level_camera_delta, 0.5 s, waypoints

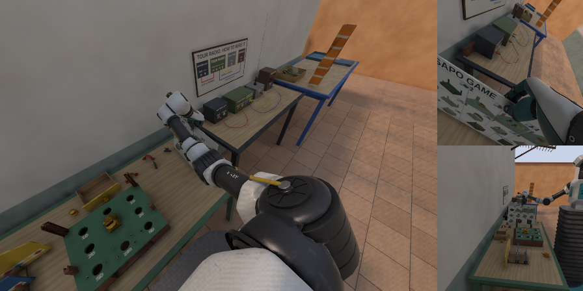R -138 514 638, -18 98 3, 73 11 68, 0, tips 16 41 124, 24 53 125, 6 52 126, -10 43 56, -22 42 51. Base. Head -46 46. Camera 793, 0 72 69, 100 0 0

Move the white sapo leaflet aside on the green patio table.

R534518532487500516500t503530485i496487494m499482489r500500500l500500500 B500500500
